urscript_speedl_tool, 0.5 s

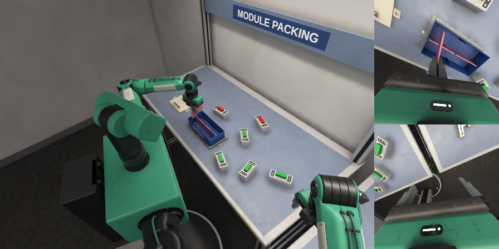R 261 702 220, 0 100 0, 30 0 -95, 110. L -79 847 920, 0 100 0, 77 1 -63, 2. Base. Camera 1844, -11 71 69, 99 15 0

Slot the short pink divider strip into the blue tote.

speedl(in_tool([0.000, 0.001, 0.000, 0.00, 0.00, 0.00]), a=5) # right
rq_move(0) # right
speedl(in_tool([-0.037, 0.117, 0.031, 0.00, -0.01, 0.57]), a=5) # left
rq_move(254) # left
set_base([0.000, 0.000, 0.000])
